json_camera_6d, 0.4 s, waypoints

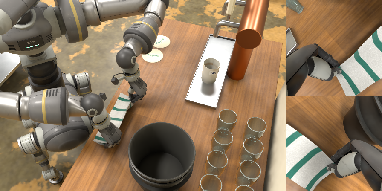R -123 159 1089, -30 52 80, 87 49 1, 0, tips 16 33 104, 18 46 106, 5 45 105, -11 38 102, -23 40 92. L -44 14 1212, -35 49 80, -85 -52 -5, 0, tips 16 -36 103, 19 -46 107, 4 -38 104, -10 -38 102, -23 -40 92. Camera 1869, -1 -65 -76
{"right": {"position": [-0.123, 0.159, 1.089], "rotation": [0.383, -0.704, 0.599, 0.873, 0.487, 0.014], "gripper": 0.000, "thumb": [0.016, 0.033, 0.104], "index": [0.018, 0.046, 0.106], "middle": [0.005, 0.045, 0.105], "ring": [-0.011, 0.038, 0.102], "little": [-0.023, 0.040, 0.092]}, "left": {"position": [-0.044, 0.014, 1.212], "rotation": [-0.388, 0.703, -0.596, -0.854, -0.517, -0.053], "gripper": 0.000, "thumb": [0.016, -0.036, 0.103], "index": [0.019, -0.046, 0.107], "middle": [0.004, -0.038, 0.104], "ring": [-0.010, -0.038, 0.102], "little": [-0.023, -0.040, 0.092]}}

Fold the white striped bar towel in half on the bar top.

{"right": {"position": [-0.107, 0.180, 1.101], "rotation": [0.383, -0.705, 0.598, 0.882, 0.472, -0.008], "gripper": 0.000, "thumb": [0.018, 0.063, 0.088], "index": [0.016, 0.028, 0.097], "middle": [0.004, 0.038, 0.101], "ring": [-0.011, 0.043, 0.103], "little": [-0.024, 0.044, 0.093]}, "left": {"position": [-0.026, 0.034, 1.225], "rotation": [-0.389, 0.700, -0.599, -0.877, -0.480, 0.008], "gripper": 0.000, "thumb": [0.018, -0.064, 0.086], "index": [0.016, -0.025, 0.097], "middle": [0.004, -0.035, 0.101], "ring": [-0.011, -0.043, 0.103], "little": [-0.025, -0.045, 0.093]}}
